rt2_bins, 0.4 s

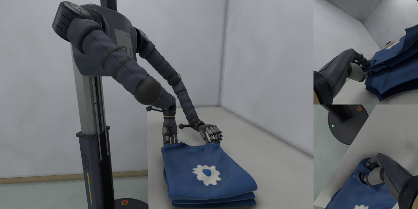R 322 4 70, 31 -75 -58, -23 53 -81, 11, tips 15 35 124, 21 61 125, 4 61 125, -13 56 122, -28 58 109. L 518 108 70, 47 -65 -60, -35 49 -80, 19, tips 15 -30 125, 21 -63 125, 4 -64 125, -13 -64 122, -28 -66 110. Base. Camera 541 -675 447, -36 90 -23, 93 37 -2

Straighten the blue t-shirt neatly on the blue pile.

0 122 141 127 147 135 128 207 128 124 129 128 130 128 128 130 128 128 134 128 128 134 128 122 140 127 140 137 129 205 128 128 128 128 128 128 128 128 128 128 128 128 128 128 128 128 128 128
